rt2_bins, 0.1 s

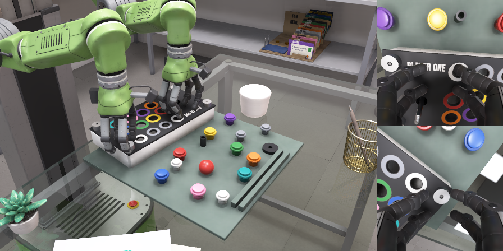R 409 -129 70, 0 0 -100, 48 -88 0, 32, tips 18 -24 147, 18 24 147, -18 23 146, -18 -23 147. L 439 71 67, 0 0 -100, -14 -99 0, 40, tips 19 28 147, 18 -28 146, -18 -28 146, -18 28 146. Base. Camera 912 -600 551, -47 69 -55, 84 55 -2

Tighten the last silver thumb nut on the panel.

0 130 127 128 128 128 172 191 128 128 128 128 128 128 128 128 128 128 128 128 128 128 128 128 128 128 175 128 128 128 128 128 128 128 128 128 128 128 128 128 128 128
